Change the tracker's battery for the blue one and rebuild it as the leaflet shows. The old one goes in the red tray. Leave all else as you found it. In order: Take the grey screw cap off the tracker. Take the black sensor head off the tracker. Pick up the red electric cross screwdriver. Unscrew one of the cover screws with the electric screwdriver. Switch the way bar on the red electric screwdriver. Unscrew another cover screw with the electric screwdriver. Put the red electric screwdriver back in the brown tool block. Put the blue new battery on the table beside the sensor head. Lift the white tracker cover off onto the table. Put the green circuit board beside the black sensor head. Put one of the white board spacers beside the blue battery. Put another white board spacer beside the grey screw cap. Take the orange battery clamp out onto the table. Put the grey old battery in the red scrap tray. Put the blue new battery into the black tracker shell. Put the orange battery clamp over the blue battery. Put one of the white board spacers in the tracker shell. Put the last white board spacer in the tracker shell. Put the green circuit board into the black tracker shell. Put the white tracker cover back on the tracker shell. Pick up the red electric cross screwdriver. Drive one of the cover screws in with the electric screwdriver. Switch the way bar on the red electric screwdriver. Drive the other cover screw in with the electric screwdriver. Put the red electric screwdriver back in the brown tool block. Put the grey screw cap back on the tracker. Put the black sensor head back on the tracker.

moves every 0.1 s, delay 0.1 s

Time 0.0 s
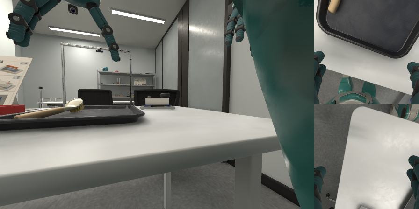C503 R557464327500600500419500442126t500425646i512574647m488574647e613441292 L457475302500600500581500558126t500575645i512426647m488426647e404450262 E465503

hold
R500498500 L500498500
R500495500e501496500 L500494500e501494499
R501491499e501491499 L500489499e501489498
R501486499501500501500e502487498 L501485499e502485497
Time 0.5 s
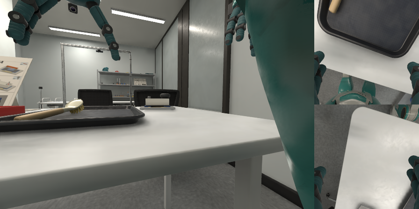C503 R557463327500600500419500442126t500425646i512574647m488574647e613440292 L457473302500600500581500558126t500575645i512426647m488426647e404448262 E465503

R502480498e503484497 L500482500e502481496
R503475496502500501500e503481496 L500478500e503477496
R503472494502500501500e503481496 L500476500e503477496
R503472495502500502500e503480495 L500475500501500500500e504476496
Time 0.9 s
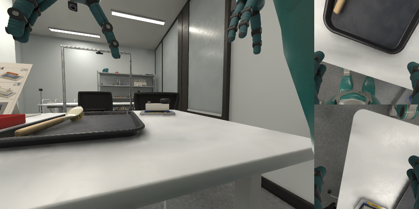C502 R565456332498600503418500443126t500425646i512574647m488574647e621436297 L464467311500600500582500557126t500575645i512426647m488426647e411442270 E465503

R503477496502500502500e503482495 L500479500e502478496
R502479497502500501500e504483496 L500481500e502480497
R502475496502500501500e503480495 L500478500e503477497
R503476496502500501500e503481495 L500479500e503478497
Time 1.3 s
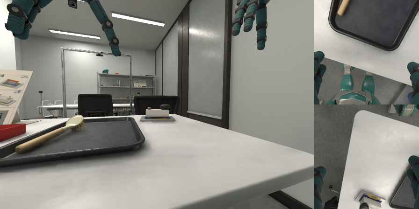C502 R566453324496600506419500442126t500425646i512574647m488574647e622436289 L464465303500600501582500558126t500575645i512426647m488426647e413441260 E465503

R503476496502500502500e504482495 L500479500e503478497
R503475496502500502500e504481495 L500478500e503477497
R503474496503500502500e504480494 L500478500500500501500e503476496
R503476496e504481494 L500479500e503477496
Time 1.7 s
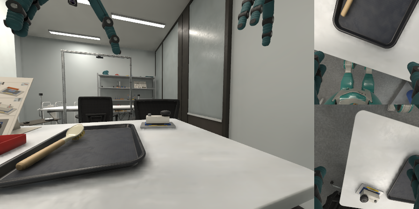C503 R569451327493599509418500442126t500425646i512574647m488574647e626436291 L465465308499600501582500558126t500575645i512426647m488426647e415439264 E465503

R503477495502500501500e504483495 L500481499e502479496
R503474495503500502500e504482494 L500479500e502478496
R504473495503500502500e505482493 L500479500e502477496
R505473494503500502500e505481493 L501478499e502477495
